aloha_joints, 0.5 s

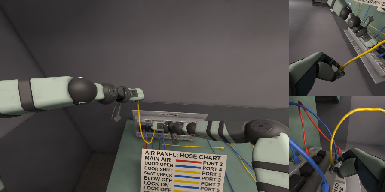R joints 109 25 38 98 -13 3 -125, 572 -15 1036, 65 19 -74, -13 98 14, 1, tips 13 30 104, 13 50 106, 5 38 54, -9 36 48. L joints 155 36 50 119 30 2 -80, 520 87 1301, 64 14 -76, -37 92 -14, 2, tips 13 -29 105, 14 -50 106, 5 -38 53, -8 -36 47. Torso joints 847. Base. Camera 142 10 1598, 81 9 -58, 11 -99 0
[2.702, 0.622, 0.877, 2.074, 0.529, 0.033, -1.400, 0.03, 0.013, -0.029, 0.105, 0.014, -0.050, 0.106, 0.005, -0.038, 0.053, -0.008, -0.036, 0.047, 1.903, 0.444, 0.663, 1.711, -0.233, 0.048, -2.186, 0.01, 0.013, 0.030, 0.104, 0.013, 0.050, 0.106, 0.005, 0.038, 0.054, -0.009, 0.036, 0.048, 0.847, 0.000, 0.000, 0.000]

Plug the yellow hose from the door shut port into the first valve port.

[2.703, 0.622, 0.877, 2.074, 0.530, 0.033, -1.400, 0.00, 0.014, -0.040, 0.101, 0.015, -0.040, 0.102, 0.005, -0.038, 0.053, -0.008, -0.036, 0.047, 1.960, 0.372, 0.651, 1.709, -0.119, 0.056, -2.132, 0.09, 0.013, 0.024, 0.103, 0.013, 0.056, 0.105, 0.005, 0.038, 0.054, -0.009, 0.036, 0.048, 0.847, 0.000, 0.000, 0.000]
